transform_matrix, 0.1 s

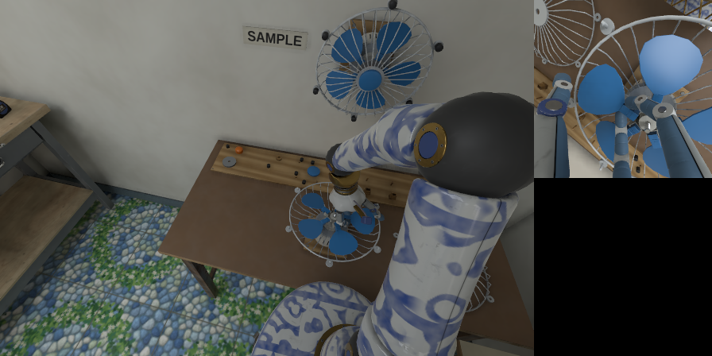R 426 12 904, 3 -30 -95, -4 95 -30, 59, tips 0 -86 146, 13 4 146, -12 3 146. Base. Camera 14 168 1547, 61 14 -78, 23 -97 0
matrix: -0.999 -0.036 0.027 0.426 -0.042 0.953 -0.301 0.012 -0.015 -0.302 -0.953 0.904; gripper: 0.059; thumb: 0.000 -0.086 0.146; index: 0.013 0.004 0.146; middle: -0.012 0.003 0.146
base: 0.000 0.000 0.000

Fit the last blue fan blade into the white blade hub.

matrix: -0.999 -0.034 0.027 0.426 -0.041 0.952 -0.302 0.012 -0.016 -0.303 -0.953 0.899; gripper: 0.044; index: 0.002 0.002 0.141; middle: -0.001 0.002 0.142
